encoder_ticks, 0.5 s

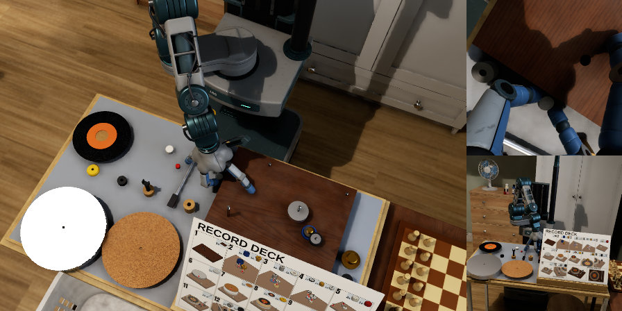R joints 51 -89 18 129 -8 26 48, 401 110 802, 2 17 -98, 99 -11 0, 18, tips 0 -17 156, 108 0 149, 0 20 157, -106 0 152. Torso joints 529. Base. Camera 907 370 2053, -41 -18 -89, -42 91 1
2627,1037,2254,3514,1957,2342,2597,18,0,-17,156,108,0,149,0,20,157,-106,0,152,529,0,0,2048

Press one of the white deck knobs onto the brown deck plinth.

2625,1039,2224,3510,1955,2376,2602,3,0,-5,150,104,0,151,0,1,147,-100,0,154,529,0,0,2048
